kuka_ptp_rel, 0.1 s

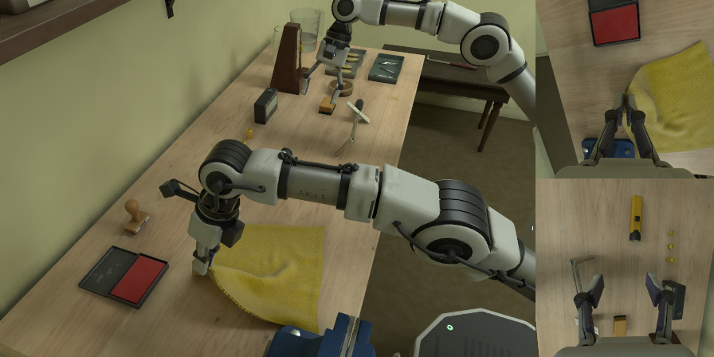R joints 138 0 47 20 -81 82, 697 -176 157, 17 34 -93, 98 7 21, 67. L joints 129 9 37 -11 -77 -16, 743 379 105, 25 12 -96, -14 -98 -16, 4. Torso joints 435. Camera 460 754 687, 29 -70 -65, -93 -37 -2

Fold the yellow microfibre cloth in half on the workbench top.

R: PTP_REL {A1 0.05, A2 0.02, A3 0.08, A4 0.00, A5 0.03, A6 -0.03}
L: PTP_REL {A1 1.06, A2 -0.24, A3 2.00, A4 1.00, A5 1.99, A6 3.55}
L: GRIP(0.0)
